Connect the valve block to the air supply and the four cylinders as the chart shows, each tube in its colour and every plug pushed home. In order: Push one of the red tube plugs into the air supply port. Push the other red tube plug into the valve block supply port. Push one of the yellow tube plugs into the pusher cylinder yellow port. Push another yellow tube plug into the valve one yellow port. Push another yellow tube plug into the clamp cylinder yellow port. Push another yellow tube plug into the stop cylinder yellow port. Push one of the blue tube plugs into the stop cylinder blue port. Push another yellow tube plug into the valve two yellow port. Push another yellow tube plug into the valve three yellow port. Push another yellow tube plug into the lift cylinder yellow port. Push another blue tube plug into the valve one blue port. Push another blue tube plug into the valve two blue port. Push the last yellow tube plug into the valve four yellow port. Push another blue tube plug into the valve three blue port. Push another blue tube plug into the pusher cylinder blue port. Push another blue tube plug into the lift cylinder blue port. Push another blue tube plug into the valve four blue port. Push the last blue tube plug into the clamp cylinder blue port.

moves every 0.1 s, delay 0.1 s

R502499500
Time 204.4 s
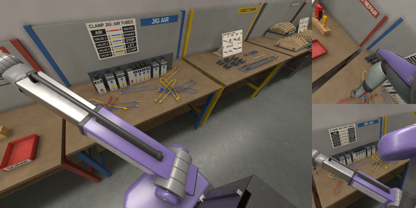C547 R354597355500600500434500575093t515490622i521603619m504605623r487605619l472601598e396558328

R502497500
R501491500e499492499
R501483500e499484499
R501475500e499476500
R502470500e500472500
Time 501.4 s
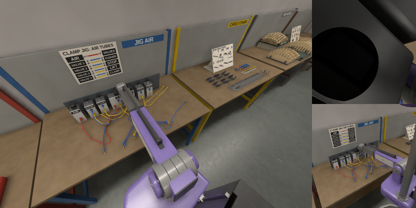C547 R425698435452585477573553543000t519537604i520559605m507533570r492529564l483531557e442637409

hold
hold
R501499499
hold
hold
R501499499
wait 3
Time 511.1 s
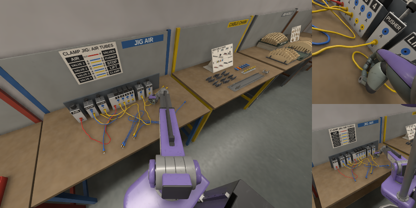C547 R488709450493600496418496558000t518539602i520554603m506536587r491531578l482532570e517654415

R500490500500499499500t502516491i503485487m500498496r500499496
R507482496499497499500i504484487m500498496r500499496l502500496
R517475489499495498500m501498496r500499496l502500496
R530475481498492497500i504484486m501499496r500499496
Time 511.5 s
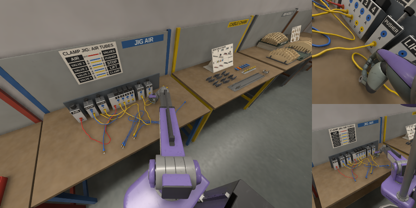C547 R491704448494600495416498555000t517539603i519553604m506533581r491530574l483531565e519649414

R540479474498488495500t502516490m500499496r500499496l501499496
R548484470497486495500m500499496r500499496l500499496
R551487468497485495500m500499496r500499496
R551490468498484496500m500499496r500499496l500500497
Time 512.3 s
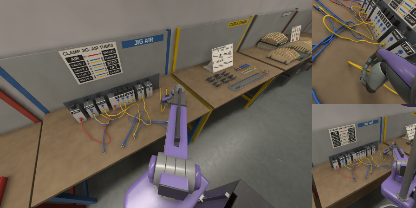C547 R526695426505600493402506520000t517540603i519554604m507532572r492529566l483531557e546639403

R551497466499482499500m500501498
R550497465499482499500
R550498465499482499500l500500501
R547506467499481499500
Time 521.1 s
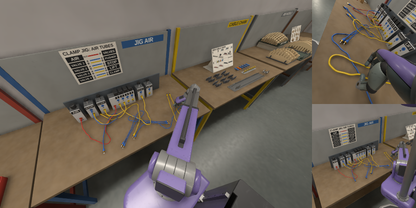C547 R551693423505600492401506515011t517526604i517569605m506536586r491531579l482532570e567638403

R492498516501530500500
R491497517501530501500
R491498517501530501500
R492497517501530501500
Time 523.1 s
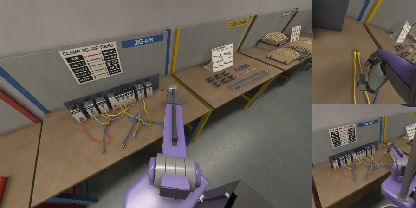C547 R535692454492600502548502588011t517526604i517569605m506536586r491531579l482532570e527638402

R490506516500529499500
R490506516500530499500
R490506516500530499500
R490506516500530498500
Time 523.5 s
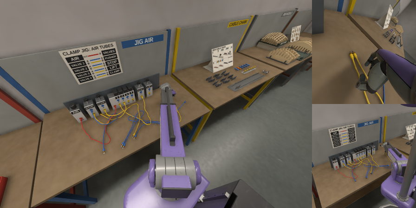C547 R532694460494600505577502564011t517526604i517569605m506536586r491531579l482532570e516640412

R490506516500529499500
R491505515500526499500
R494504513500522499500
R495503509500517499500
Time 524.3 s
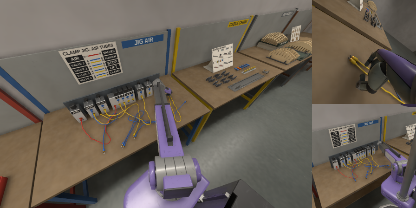C547 R528697468498600507597500522011t517526604i517569605m506536586r491531579l482532570e504643430

hold
R500499501t500501500i500498500
R501502508500502502500i500498499
R503505517499504503500t500506498i501493497m500499498r500500497l500500499
R504509525499506505500t500502500i500498500m500500501r500500499l500501501
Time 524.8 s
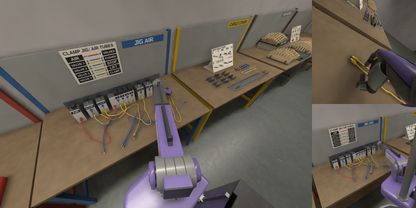C547 R528698469497600507598501521010t517527604i518568605m506536586r491531579l482532570e505644433

R505510530499507506500t500503499i500496499m500500499r500500498l500501500
R505512532500508506500t500498501i500502501m500501501r501500500l500501502
R504512532500508506500t500499501
R503514526500506505500t500499501
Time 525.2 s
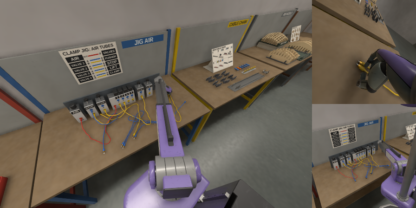C547 R529702481491599506599508512006t517530603i518565604m506536586r491531578l482532570e508647448

R502515518500504503500
R502514508r499500500
R501508502
R500502499
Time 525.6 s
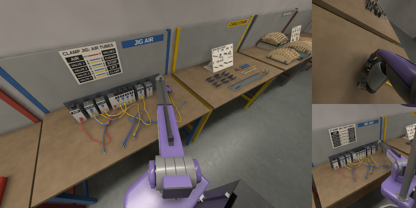C547 R530708487488599506599512507007t517529604i518566605m506536586r491531578l482533571e510651454

hold
Ri499500501
hold
R500500499500500501500
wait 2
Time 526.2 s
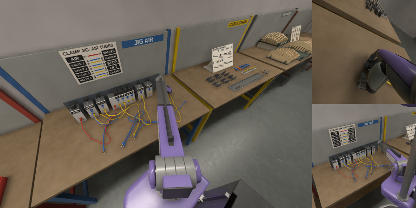C547 R530708487487599506599512507007t517529604i518565605m506536586r491531579l481533571e510651454

Ri499501501
R500501499t500503500i500497500
R500502499t500505500i501496500
R500503499i501496500
Ri501496500
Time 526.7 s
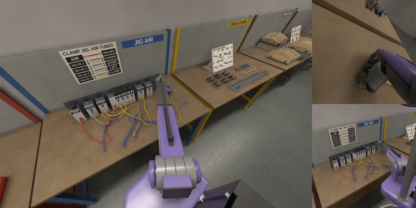C547 R530708487487599506599512507001t517533604i519562604m506536586r491531579l481533571e510651454

Rt500502500i500496500
Rt500502500i500496499
Rt500503500i500495499
Rt500503500i501495499
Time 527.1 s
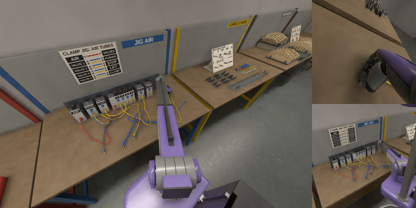C547 R530708487487599506599512507000t517536604i519557604m507536586r491531579l481533571e510651454

Rt500503500i501496499
Rt500503500
Rt500503500
Rt500503500
Rt500503500
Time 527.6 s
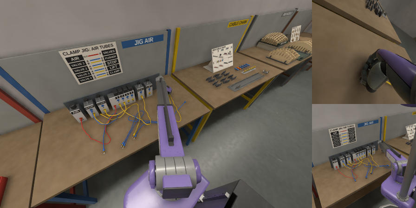C547 R530708487487599506599512507000t517541605i520553603m506536586r491531579l481533571e510651454

Rt500499500i499504501m500500501
Rt500495499i498507501
Rt500491501i498509502m500500502
R500501499t500491499i498509502
Rt500493500m499500502
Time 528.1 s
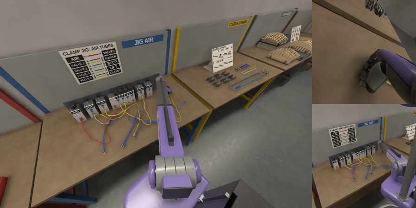C547 R530708487487599506599512507000t517533605i518561604m507536587r491531579l481533571e510651454

Ri499506501
Ri499506501
hold
Ri499505502
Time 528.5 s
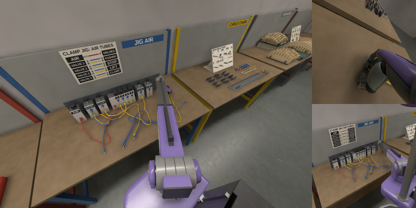C547 R530708487487599506599512507006t517530604i518565604m506536588r491531579l481533571e510651454

Ri499505502m500501500
hold
hold
Ri499505503
R501501498m501500500
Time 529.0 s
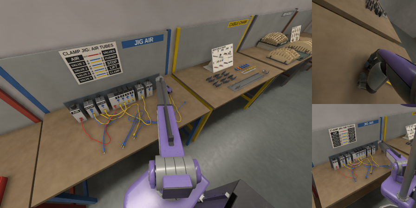C547 R530708487487599506599512507007t517530604i518566604m506537587r491531579l481533571e510651454

R502501495m501500499
R503501493
R503501493
R503501494i498505503
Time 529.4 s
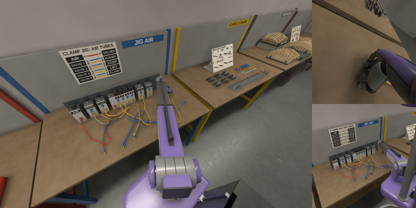C547 R531708486487599507599512507007t517530604i518566604m507537587r491531579l481533571e511651452

R504501495
R505500495
R506501494
R506501493
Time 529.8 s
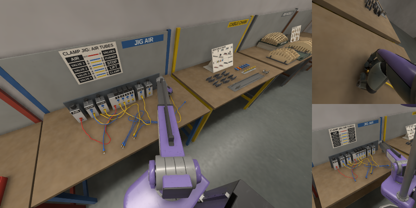C547 R532708484487599506599512507007t517530604i518567605m507537587r491531579l481533571e512650450

R505501492
R503501491
R502501490
R501501489i499503502
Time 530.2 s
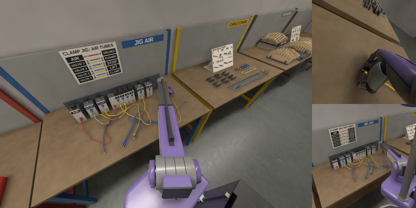C547 R533708482487599507599512507007t517530604i518567606m507537587r491531579l481533571e513650448

R501501488
R500501490i499502502
R500501493
Ri499502501
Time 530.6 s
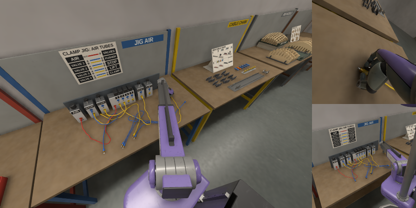C547 R534708478487599507599512507008t517529604i517567606m507537587r491531579l481533571e513650444

hold
Ri499501501
hold
hold
R499502498t500503500i500497499m499499500
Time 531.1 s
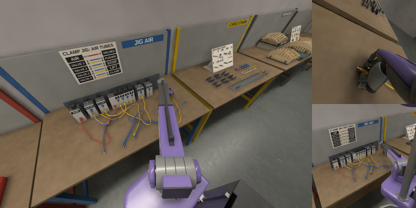C547 R534708478487599506599512507008t517529604i518567606m507537587r491531579l481533571e513650444

R499503497t500505500i501495499
R499503497t500504500i501495499
R499502498i500495500
Rt500501500i500496500
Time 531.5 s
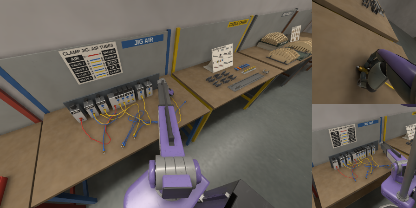C547 R534708477487599506599512507000t517533604i519562604m506536586r491531579l481533571e513651444

Rt500501500i500496500
Rt500500499i500498499r500500499l501500500
Rt501507495i501492495m501499497r500499496l501499497
Rt502514491i503487491m501498496l502499496
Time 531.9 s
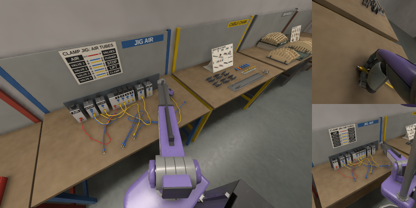C547 R534709477487599506599512507000t517533604i519559604m506536586r491531578l482533570e513651444

Rt502515491i503487491m500498496r500499496
Rt502516492i503485491m500498496r500499496l502500496
Rm500498496r500499496l501499496
Rm500499496r500499496
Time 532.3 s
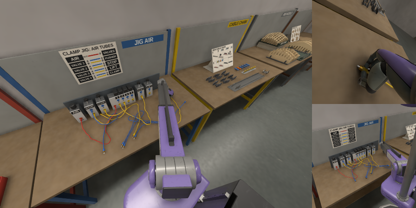C547 R534709477487599506599513507000t518536603i519558603m507533581r491530574l483531565e513651443

Rt502515491i503485490m500499496r500499496l501499496
Rm500499496r500499496l501500496
Rt502515490m500499496r500499496
Rm500499496r500499496l501500497
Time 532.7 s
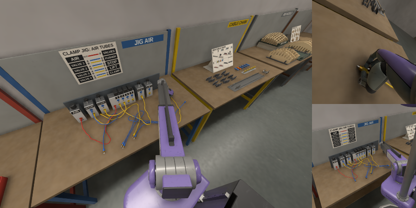C547 R534709477487599506599513507000t518536604i519558603m507532576r491529570l483530560e513651444

Rm500500496r500500496l500500498
R500497499
R500490499m500500497r500500497l500501499
R500480495
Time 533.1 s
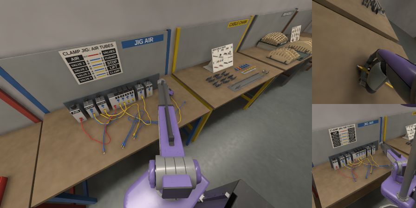C547 R534708477487599506599513507000t518536604i519558603m507532572r492529566l483531557e513650443

R499470489m500501498r500500497
R497464477500498502500
R494460465501497503500
R491460456501497504500
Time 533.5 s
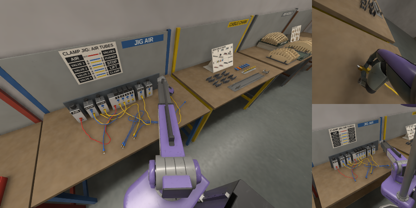C547 R533697472486599506599514508000t518536604i519558603m507533570r492528565l483531556e513639435

R489459451501497504500
R488461450500496505500
R488461449500496505500
R482464452500496505500
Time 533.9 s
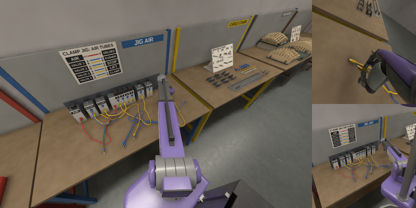C547 R529683454480598507597519513000t518536604i519558603m507533570r492528565l483531556e513625415

R472471455501495506500
R460482460500494507500
R450493467500494508500
R444501474500494508500
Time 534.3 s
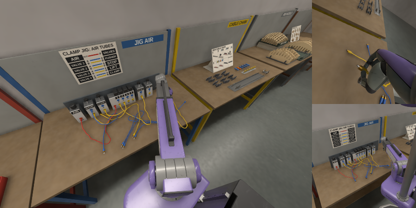C547 R517673438472596507595526519000t518536604i519558603m507533570r492528565l483531556e506618399

R442505476500494509500
R442506477500493509500
R443506477499493509500
R443509478499494509500
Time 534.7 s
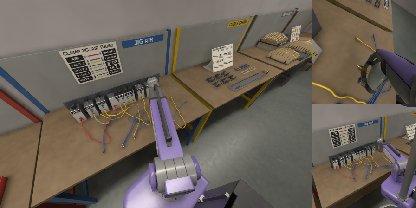C547 R496674429462592505590535527000t518536604i519558603m507533570r492528565l483531556e494619389

R442513479499494509500
R442520481499494509500
R443526483499495508500
R446531487499495507500
